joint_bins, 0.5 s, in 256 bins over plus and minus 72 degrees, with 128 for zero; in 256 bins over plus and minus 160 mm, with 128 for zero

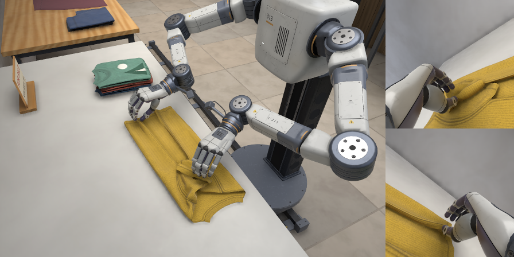R joints 66 34 -91 106 -7 -66 91, 638 -62 43, 57 6 -82, 82 9 57, 16, tips 15 31 125, 21 62 126, 4 62 125, -13 63 122, -28 64 109. L joints 58 52 -86 125 -6 -98 99, 549 252 49, 48 24 -85, -76 -38 -53, 16, tips 15 -32 125, 21 -62 125, 4 -62 126, -13 -63 122, -28 -65 109. Torso joints 616. Base. Camera 794 717 685, -32 -67 -67, -90 43 0

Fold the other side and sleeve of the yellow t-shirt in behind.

144 126 131 123 175 127 108 43 128 128 128 128 128 128 128 128 128 128 128 128 128 128 128 138 130 142 126 165 132 116 42 128 128 128 128 128 128 128 128 128 128 128 128 128 128 128 127 128 128 128
